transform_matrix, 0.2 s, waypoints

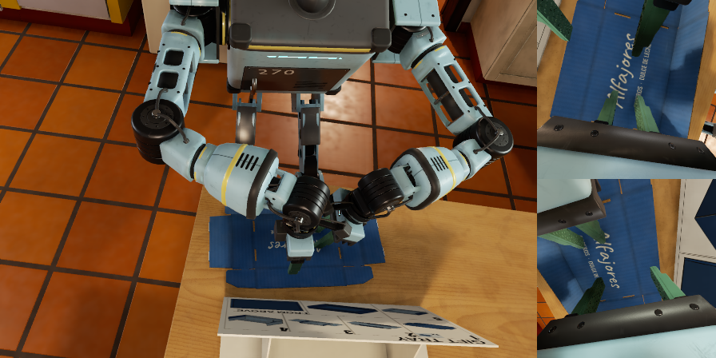R 557 -40 51, -3 0 -100, 100 0 -3, 80. L 507 33 17, 1 -43 -90, -100 0 -1, 30. Base. Camera 982 -192 942, -56 11 -82, 6 99 9
right matrix: -0.004 1.000 -0.031 0.557 1.000 0.004 0.002 -0.040 0.002 -0.031 -1.000 0.051; gripper: 0.080
left matrix: -0.002 -1.000 0.006 0.507 -0.903 -0.001 -0.429 0.033 0.429 -0.006 -0.903 0.017; gripper: 0.030
base: 0.000 0.000 0.000

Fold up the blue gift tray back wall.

right matrix: -0.004 0.999 -0.033 0.565 1.000 0.004 0.002 -0.040 0.002 -0.033 -0.999 0.046
left matrix: 0.001 -1.000 0.002 0.506 -0.908 -0.001 -0.419 0.033 0.419 -0.002 -0.908 0.004
